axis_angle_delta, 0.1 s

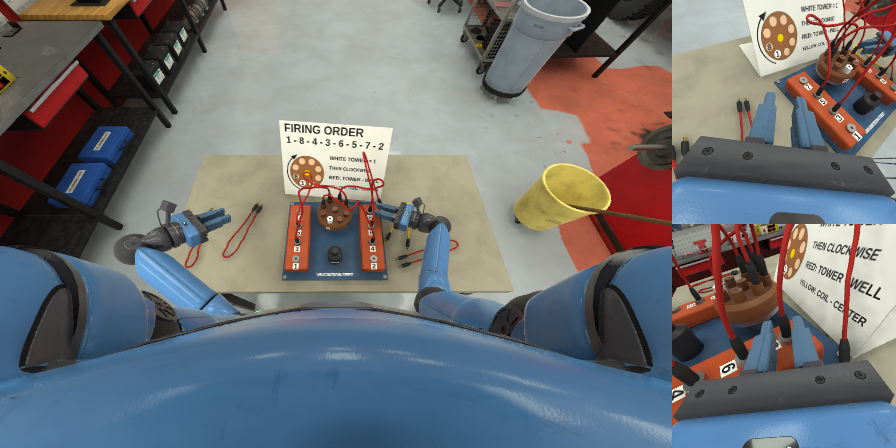R 534 -163 88, 41 89 -17, 91 -42 0, 23. L 432 350 224, 66 -61 -44, -68 -73 0, 23. Base. Head 0 63. Camera 94 0 832, 45 0 -89, 0 -100 0

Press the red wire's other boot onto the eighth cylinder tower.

right position: -0.9 -1.7 0.5; rotation: 0.77 -0.05 0.64 0.1
left position: 0.0 0.0 0.0
base: 0.0 0.0 0.0
